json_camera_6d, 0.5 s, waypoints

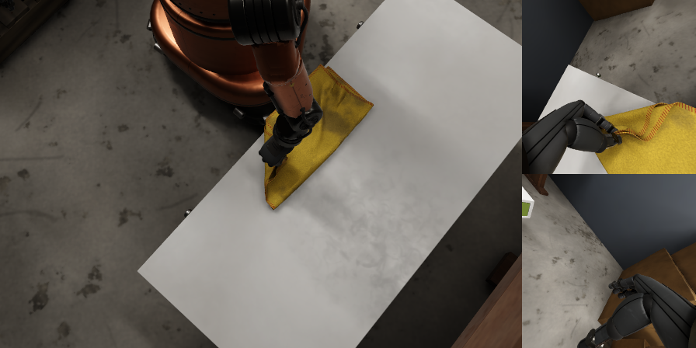R -500 -392 1137, 4 27 96, -66 73 -18, 81, tips 13 -10 103, 18 89 104, 3 90 105, -11 90 102. L 44 -49 1236, 29 11 95, 75 -64 -16, 0, tips 11 -32 105, 14 -43 105, 6 -38 53, -9 -36 47. Camera 1678, -3 -27 -96
{"right": {"position": [-0.500, -0.392, 1.137], "rotation": [0.754, 0.623, -0.208, -0.656, 0.734, -0.179], "gripper": 0.081, "thumb": [0.013, -0.010, 0.103], "index": [0.018, 0.089, 0.104], "middle": [0.003, 0.090, 0.105], "ring": [-0.011, 0.090, 0.102]}, "left": {"position": [0.044, -0.049, 1.236], "rotation": [-0.592, -0.760, 0.268, 0.752, -0.640, -0.157], "gripper": 0.000, "thumb": [0.011, -0.032, 0.105], "index": [0.014, -0.043, 0.105], "middle": [0.006, -0.038, 0.053], "ring": [-0.009, -0.036, 0.047]}}

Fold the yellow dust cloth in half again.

{"right": {"position": [-0.500, -0.392, 1.137], "rotation": [0.754, 0.624, -0.208, -0.656, 0.733, -0.178], "gripper": 0.081, "thumb": [0.013, -0.010, 0.103], "index": [0.018, 0.089, 0.104], "middle": [0.003, 0.090, 0.105], "ring": [-0.011, 0.090, 0.102]}, "left": {"position": [0.152, -0.123, 1.278], "rotation": [-0.954, -0.257, 0.152, 0.288, -0.926, 0.245], "gripper": 0.000, "thumb": [0.015, -0.057, 0.094], "index": [0.019, -0.020, 0.093], "middle": [0.006, -0.037, 0.053], "ring": [-0.009, -0.036, 0.047]}}
